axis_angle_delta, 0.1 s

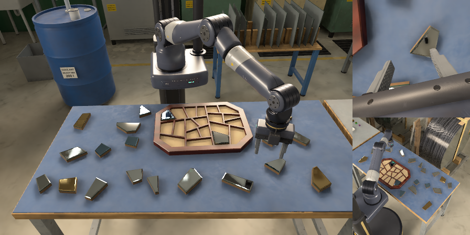R 663 294 68, 0 0 -100, 38 92 0, 69. Base. Camera 1245 -36 722, -78 3 -63, 8 100 -5

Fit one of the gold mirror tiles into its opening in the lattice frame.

position: 0.0 0.0 -0.1; rotation: -0.70 0.70 -0.14 0.1
base: 1.6 5.7 -1.5
